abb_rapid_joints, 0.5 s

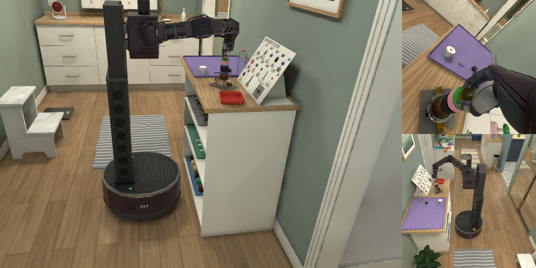R joints 110 49 -108 101 123 -54 -36, 483 -104 1034, 0 -1 -100, 21 98 -1, 22, tips 13 23 104, 21 57 105, 6 59 105, -8 36 47, -18 34 43. Torso joints 654. Base. Camera -31 -1793 1463, 20 86 -46, 98 -21 5
MoveAbsJ [109.9,48.9,-108.5,100.7,122.9,-53.6,-36.4], vmax, fine, tool0;
g_MoveTo 22.1;
Set_thumb [12.6,23.2,103.6];
Set_index [20.6,56.7,104.5];
Set_middle [5.6,59.1,104.9];
Set_ring [-8.2,35.5,47.2];
Set_little [-18.3,34.5,42.6];
Set_torso [654.3];
Set_base [0.0,0.0,0.0];

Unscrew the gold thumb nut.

MoveAbsJ [102.4,40.5,-100.4,83.1,135.1,-77.5,-74.5], vmax, fine, tool0;
g_MoveTo 6.8;
Set_thumb [13.5,46.3,95.2];
Set_index [18.3,45.7,101.7];
Set_middle [4.4,45.3,99.6];
Set_ring [-8.2,35.9,46.8];
Set_little [-18.1,34.9,42.7];
Set_base [-0.1,0.0,0.0];
